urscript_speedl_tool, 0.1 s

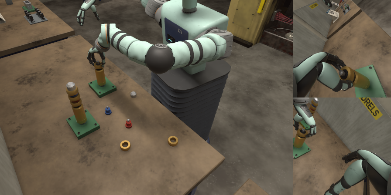R -291 437 1047, 0 100 0, -75 0 -66, 81, tips 13 -10 103, 18 89 104, 3 89 105. L -228 553 831, 1 100 0, 91 -1 -42, 35, tips 12 -15 104, 20 -63 105, 5 -64 105. Base. Camera 705, 0 68 73, 100 0 0

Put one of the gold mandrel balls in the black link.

speedl(in_tool([0.000, 0.000, 0.000, 0.00, 0.00, 0.00]), a=5) # right
rq_move(0) # right
set_thumb([0.000, 0.000, 0.000]) # right
set_index([0.000, 0.000, 0.000]) # right
set_middle([0.000, 0.000, 0.000]) # right
speedl(in_tool([0.000, 0.000, 0.000, 0.00, 0.00, 0.00]), a=5) # left
rq_move(190) # left
set_thumb([-0.002, 0.060, 0.030]) # left
set_index([0.006, -0.019, 0.008]) # left
set_middle([0.000, -0.030, 0.010]) # left
set_base([0.000, 0.000, 0.00])
